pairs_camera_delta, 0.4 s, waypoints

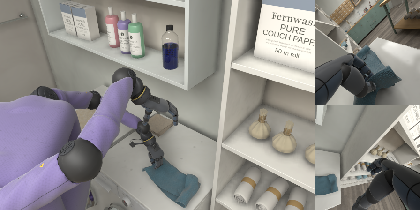R 9 54 891, 5 82 57, 100 -7 1, 83, tips 17 -11 104, 26 92 107, 7 92 107. L -5 302 1316, 7 84 54, -68 -35 64, 5, tips 17 -20 106, 26 -40 106, 7 -40 106. Camera 1062, -5 -82 -57

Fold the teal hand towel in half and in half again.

R: position x=+0 y=+0 z=+0 rotation rx=+0.1 ry=-0.1 rz=+0.1 | L: position x=+19 y=-52 z=-57 rotation rx=+0.0 ry=-0.6 rz=-0.2 grip=-5 thumb thumb_x=+4 thumb_y=-36 thumb_z=-15 index index_x=+0 index_y=+21 index_z=-14 middle middle_x=+0 middle_y=+12 middle_z=-7
